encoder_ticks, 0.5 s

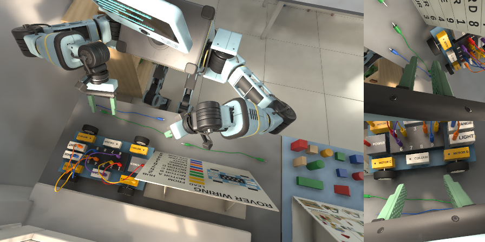R joints 147 37 -76 124 85 -94 73, 501 -105 904, 51 13 -85, 24 -97 0, 65. L joints 138 53 -68 112 114 -85 116, 497 166 908, 10 -49 -86, 76 -52 38, 25. Torso joints 182. Base. Camera 713 252 1565, -38 -9 -92, -34 94 5
3724,2472,1187,3461,3013,983,2879,65,3615,2655,1277,3324,3340,1083,3370,25,182,0,0,2048

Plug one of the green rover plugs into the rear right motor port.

3724,2469,1186,3457,3017,982,2879,65,3518,2800,1298,3369,3427,1188,3440,25,182,0,0,2048
